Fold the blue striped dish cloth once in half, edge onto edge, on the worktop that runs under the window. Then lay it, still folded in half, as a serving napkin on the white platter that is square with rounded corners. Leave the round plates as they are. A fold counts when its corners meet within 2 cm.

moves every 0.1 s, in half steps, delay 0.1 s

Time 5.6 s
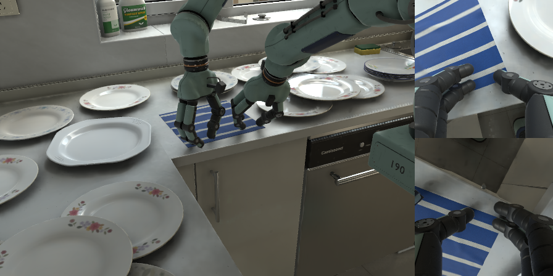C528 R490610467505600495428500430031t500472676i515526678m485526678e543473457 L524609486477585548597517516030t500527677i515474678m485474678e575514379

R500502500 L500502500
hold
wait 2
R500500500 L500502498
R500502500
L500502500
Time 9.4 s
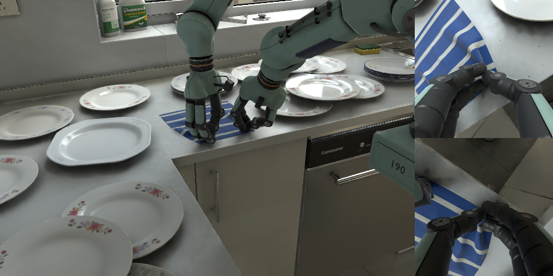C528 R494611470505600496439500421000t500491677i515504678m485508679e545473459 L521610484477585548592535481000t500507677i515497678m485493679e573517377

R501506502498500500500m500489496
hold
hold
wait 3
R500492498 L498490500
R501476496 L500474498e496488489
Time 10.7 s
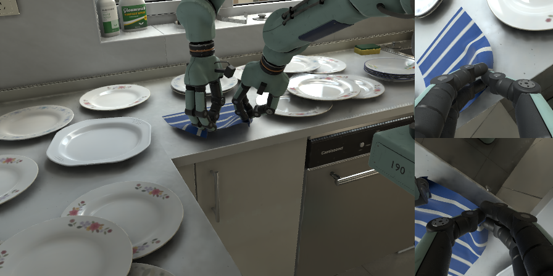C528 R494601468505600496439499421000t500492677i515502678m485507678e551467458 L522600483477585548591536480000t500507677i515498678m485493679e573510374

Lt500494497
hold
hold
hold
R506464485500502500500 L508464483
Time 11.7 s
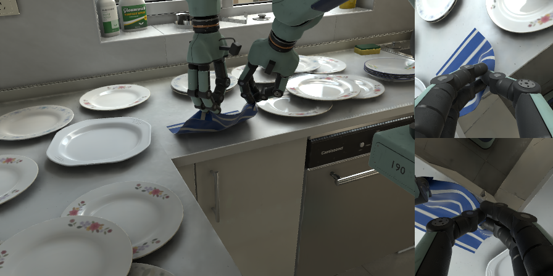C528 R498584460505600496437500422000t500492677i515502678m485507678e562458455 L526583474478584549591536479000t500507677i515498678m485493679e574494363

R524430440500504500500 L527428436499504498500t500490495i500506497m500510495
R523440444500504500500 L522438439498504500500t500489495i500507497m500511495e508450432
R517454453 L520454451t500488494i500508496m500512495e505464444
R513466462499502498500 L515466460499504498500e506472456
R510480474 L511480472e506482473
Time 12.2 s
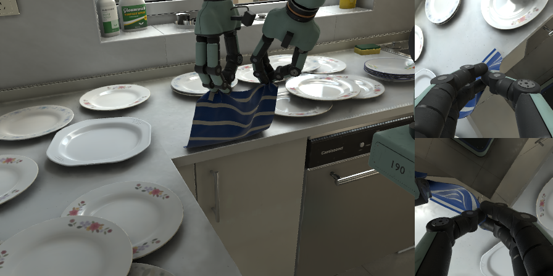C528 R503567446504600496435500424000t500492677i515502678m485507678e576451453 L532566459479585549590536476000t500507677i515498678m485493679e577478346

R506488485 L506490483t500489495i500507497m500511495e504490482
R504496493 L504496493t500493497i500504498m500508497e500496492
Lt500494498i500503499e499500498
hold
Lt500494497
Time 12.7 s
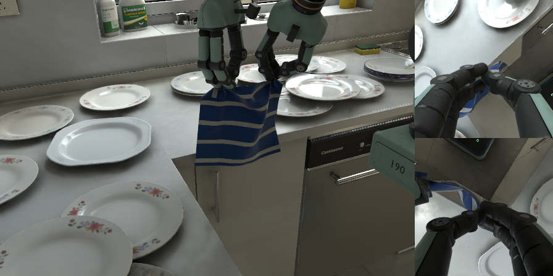C528 R505564442505600495434500425000t500492677i515502678m485507678e578450453 L534563455481585549590535475000t500507677i515497678m485493679e578475342

hold
hold
hold
hold
hold
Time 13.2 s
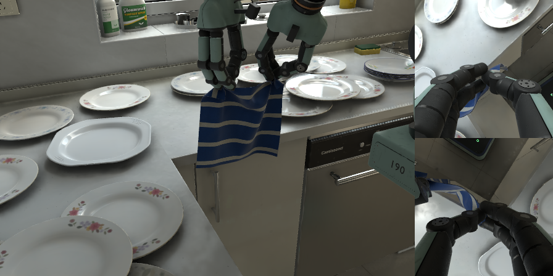C528 R505564442505600495434500425000t500492677i515502678m485507678e578450453 L534563455481585549590535475000t500507677i515497678m485493679e578476342

hold
hold
hold
hold
hold
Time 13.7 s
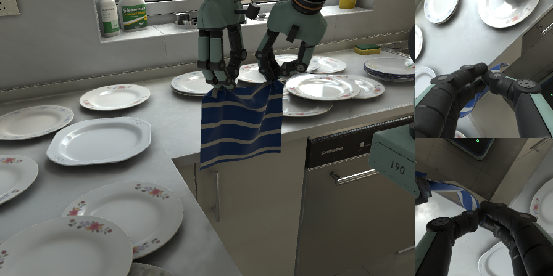C528 R505564442505600495434500425000t500492677i515502678m485507678e578450453 L534563455481585549590535475000t500507677i515497678m485493679e578476342

hold
hold
hold
hold
hold
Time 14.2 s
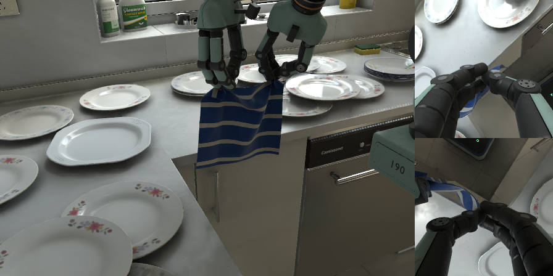C528 R505564442505600495434500425000t500492677i515502678m485507678e578450453 L534563455481585549590535475000t500507677i515497678m485493679e578476342

hold
hold
hold
hold
hold
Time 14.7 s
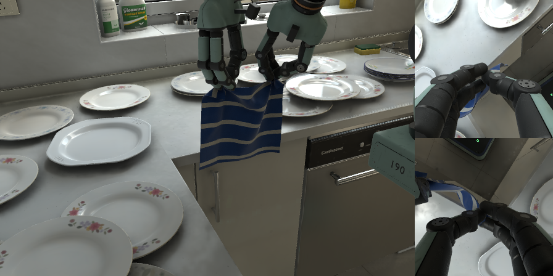C528 R505564442505600495434500425000t500492677i515502678m485507678e578450453 L534563455481585549590535475000t500507677i515497678m485493679e578476342

hold
hold
hold
hold
hold
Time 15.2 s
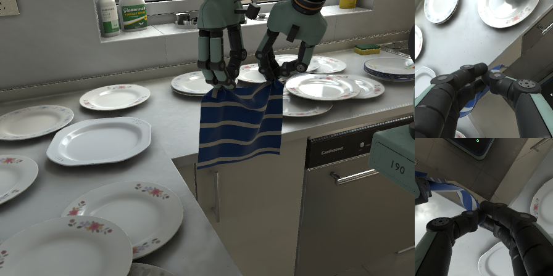C528 R505564442505600495434500425000t500492677i515502678m485507678e578450453 L534563455481585549590535475000t500507677i515497678m485493679e578476342

hold
hold
hold
hold
hold
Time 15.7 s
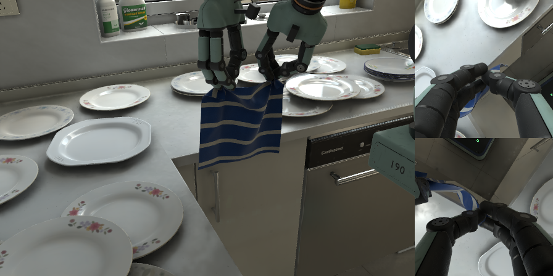C528 R505564442505600495434500425000t500492677i515502678m485507678e578450453 L534563455481585549590535475000t500507677i515497678m485493679e578476342

hold
hold
hold
hold
hold
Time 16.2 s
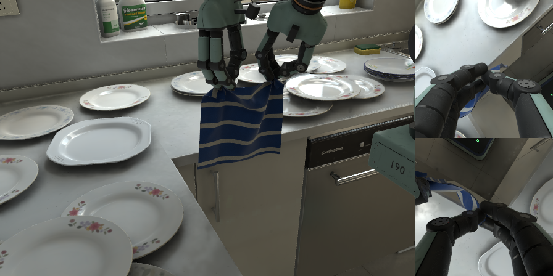C528 R505564442505600495434500425000t500492677i515502678m485507678e578450453 L534563455481585549590535475000t500507677i515497678m485493679e578476342

hold
hold
hold
hold
R494508509 L500510510
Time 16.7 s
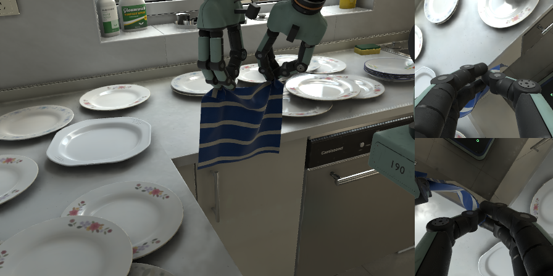C528 R505564442505600495434500425000t500492677i515502678m485507678e578450453 L534563455481585549590535475000t500507677i515497678m485493679e578476342

R485518519 L497518522
R479522536 L489522540
R477520554 L477518556
R473510572 L473512572501500502500
R468504585 L469504581505500503500t500493497i500504498
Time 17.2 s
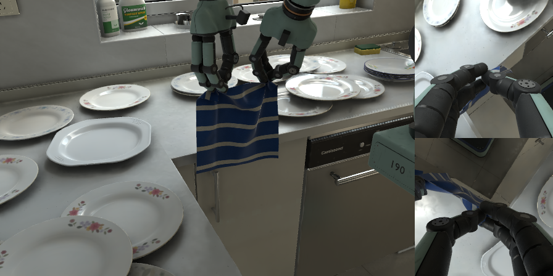C528 R500568451506600495434500425000t500492677i515502678m485507678e573452453 L530568464481585549590535475000t500507677i515497678m485493679e576481350

R465500590 L465500588507500504500
R465500590 L463500590509500504500t500492496m500509496
R465504590 L465504590511498505500t500490496i500506498m500510496
R465512588 L466512586513498507500t500489495i500506497
R469524579 L470524577515500508500t500488495i500507497m500511495
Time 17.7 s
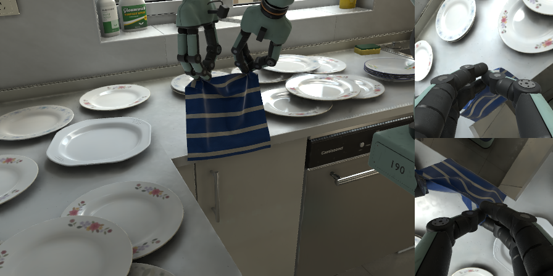C528 R491569474506600495434500425000t500492677i515502678m485507678e564457456 L521568487479581554590538477000t500507677i515498678m485493679e575497369

R472536567 L474536568513500507500t500487494i500508496m500512494
R480548549 L478546550511500505500
R486556534 L486556536507500504500
R494562519 L492562519
R497562505 L498562508
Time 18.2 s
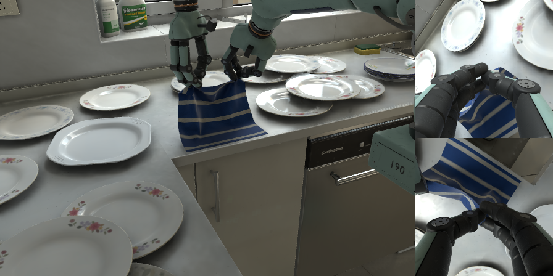C528 R485581489506600495434500425000t500492677i515502678m485507678e553467461 L516580501476576560588543480000t500507677i515498678m485493679e577516382

R501558496 L500558498t500491496i500505498m500510496
R504552493 L502552492t500494497i500503498m500507497e484520488
R504532493 L501532494e488514491
hold
hold
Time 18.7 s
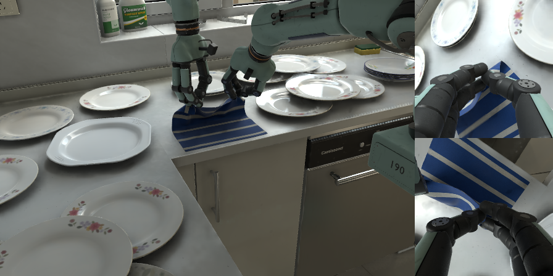C528 R485593488506600495434500425000t500492677i515502678m485507678e548472462 L515592501476576561588544481000t500507677i515497678m485493679e575523382

hold
hold
hold
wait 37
R497504477500502500500 L496504474
R496508454 L493508449498502500500
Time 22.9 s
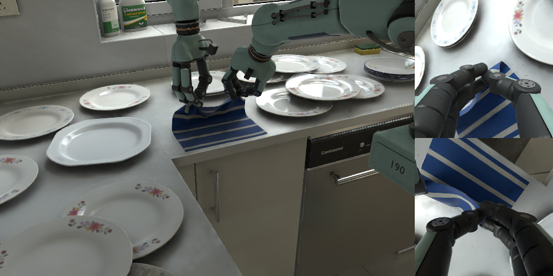C528 R486593488505600495434500425000t500492677i515502678m485507678e548472462 L516592501476576561588544481000t500507677i515497678m485493679e575523382

R506512438502502500500 L499510434496502499500t500493497m500508497
R521516437 L513516433495502497500
R525522444 L522524441493502496500
R521528452 L518528449491500496500
R517532455 L516530458489500495500
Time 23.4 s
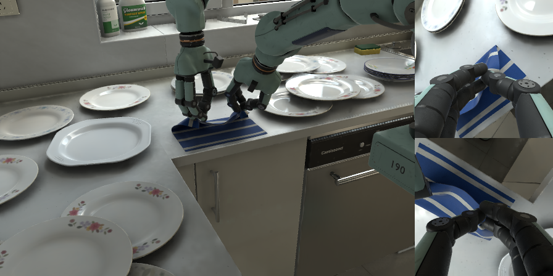C528 R489598473505600496433500426000t500492677i515502678m485507678e548469458 L518597485478578558588542478000t500507677i515497678m485493679e569512370

R515532460 L514530464489500495500
R514526468 L513528470489500495500
R510522476 L508522475491500496500
R505514487 L505514487
hold
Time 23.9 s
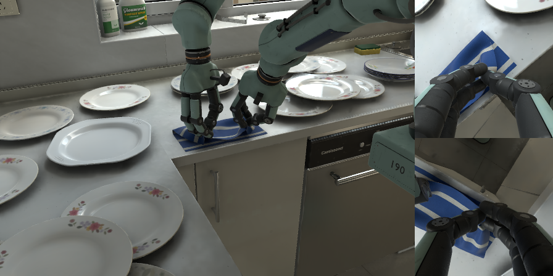C528 R492605464505600496433500426000t500492677i515502678m485507678e547469455 L521604477480584551590537475000t500507677i515497678m485493679e568510367

hold
hold
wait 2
R500504498 L502504499498500500500
R501508496 L503508497496500499500
R507510497 L497510495
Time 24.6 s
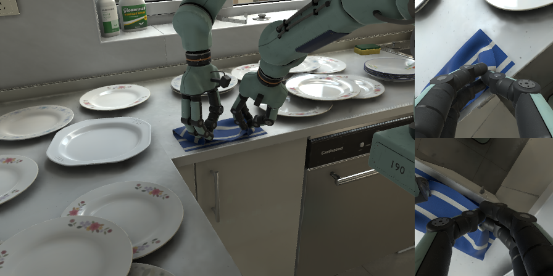C528 R492606464505600496433500426000t500492677i515502678m485507678e546469455 L521605476481584550590536474000t500507677i515497678m485493679e568510368

R510510502 L489510495
R513510505 L487512493
R515512506 L487512493
R516514504 L487512495
R510512502 L491512496
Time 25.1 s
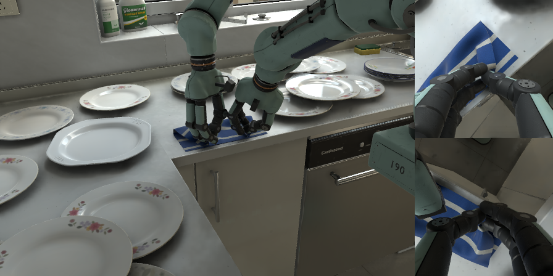C528 R495609465505600496433500426000t500492677i515502678m485507678e546470456 L519608475481585549590535474000t500507677i515497678m485493679e567513367

R506506501
R502502500 L498502500
L500500500
hold
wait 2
R497502497t500512494m500491496 L506500499500496498500t500494498i500503499m500507497
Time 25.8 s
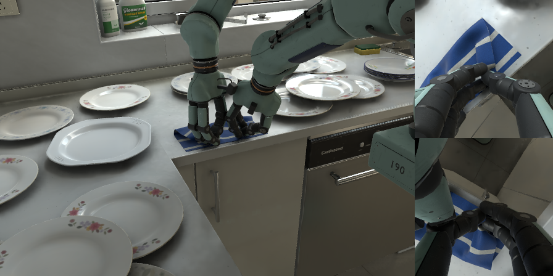C528 R496610465505600496433500426000t500492677i515502678m485507678e546470456 L518610475481585549590535474000t500507677i515497678m485493679e567514367

R491504494t500504497i500501499m500498498 L510502500503490495500t500501499i500496500m500500498
R488502491t500490499i500515500m500510499 L511502505505482489500t500513500i500484501m500488499
R486502489t500481500i500520500m500518500 L509500504506474485500t500519500i500484500m500482499
R486502491500502500500t500480501m500519501 L511498505506472485500t500519501i500481501m500482500
R488500491500506500500t500486501i500514501m500515501 L513500505505476487500t500514500i500488500m500489500
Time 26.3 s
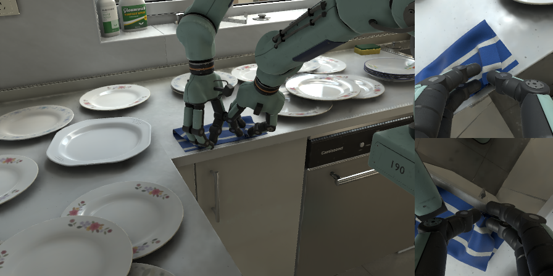C528 R494611463505600496433500426014t500480676i515516677m485517677e544471456 L520610475481585549595528489014t500519676i515484678m485481678e568513369

R489500493498510500500t500492500m500511501 L513502505505480489500t500511500
R489502495498514500500 L511502505505484489500
R487502495500516500500t500501500 L511500505504486491500t500506501
R487500495502512500500t500503499i500497499m500501500 L511500505502488492500
R491500496500508500500t500508498i500494498m500496499 L507500504501492496500t500502501
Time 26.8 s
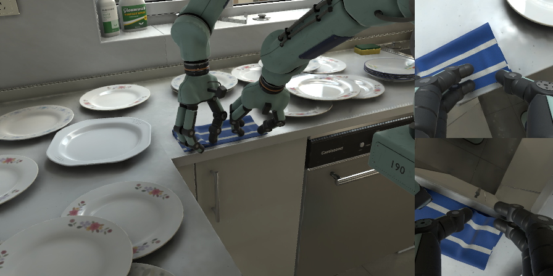C528 R490611462505600495426500433034t500470677i515526678m485528677e542472454 L523610477481585550598519506034t500531676i515474678m485474678e570510370

R495502497500506500500t500511497i500491498m500492499 L503500503500494498500t500501501
Rt500510497i500492498m500492498 Lt500500501
Rt500506499m500494499 L502500500t500499501
Rt500501500i500498500m500497500 Lt500499501
Rt500498502i500500501m500500501 Lt500498500
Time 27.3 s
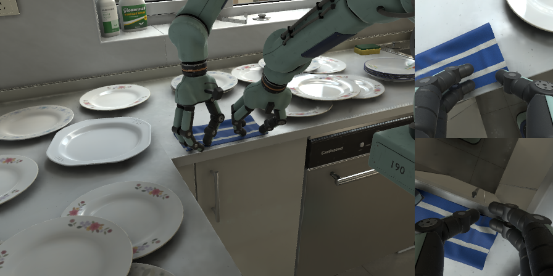C528 R489611461505600495423500436013t500482673i515516676m485520676e542473453 L524610477481585549598517509034t500530677i515474678m485474678e571509372

Rt500497502i500501502 Lt500498500
Ri500501501m500501501
Lt500498500
R500498500
R500488500t500499501m500501501 L500488500
R500476500 L500474498e496490489
R500470502500504500500t500497501i500505501m500502501 L504456491499498498500e502472484
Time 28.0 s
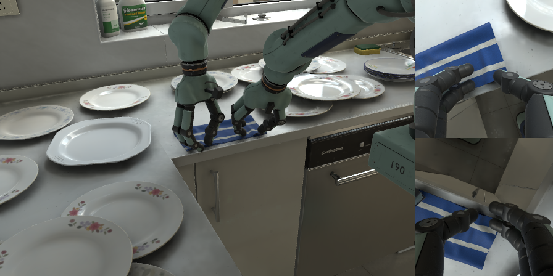C528 R489610461505600495423500436017t500479676i515517677m485520677e542472453 L524609477481585549598517509031t500527677i515474678m485474678e571509371

R499470504502508500500t500494501i500509501m500505501 L508448475497494497500e508454481
R496470507502510500500 L512436464495490495500
R495468511502512500500t500496500m500504500 L518432449491488494500
R490470516504514501500 L520426433491488494500
R489474522504514501500 L525428418491488494500
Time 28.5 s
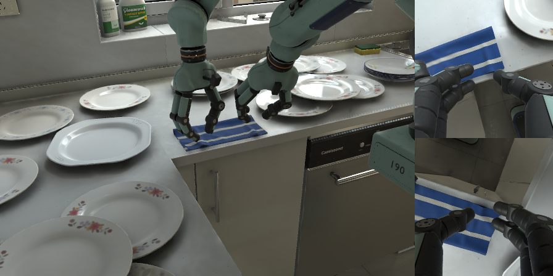C528 R489602463504600496419500441030t500473677i515525678m485525678e546468453 L526595470480587545598514515031t500527677i515474678m485474678e574496365

R486480525504514501500 L527430400492486492500
R487484528502514500500 L531436386490486491500
R487492528504516501500 L532442372489486493500
R488498526504516501500 L536448363490486491500e539424404
R489504520504514501500 L536456354490488491500e540432398
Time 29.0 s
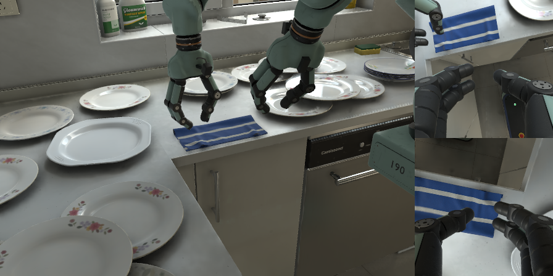C528 R485597470503600498412502453031t500472677i515526678m485526678e547468453 L534577443480591537596511526031t500527677i515474678m485474678e583472347

R492508517502512500500 L534464354490488491500e544440399
R493512511501512502500 L534472362489490493500e546450406
R496514507503510503500 L533478376491492494500
R500510502 L520486421495494495500
L508496467
